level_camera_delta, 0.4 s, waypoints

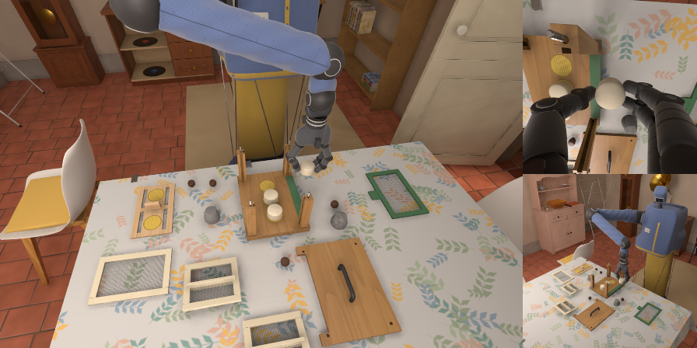R 156 655 650, -1 100 1, 99 1 17, 42, tips 0 -34 176, 15 31 178, -15 31 178. Base. Camera 785, 0 73 68, 100 0 0

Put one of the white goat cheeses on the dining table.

R570569500499500499485t500508498i500493499m500493499 B500500500
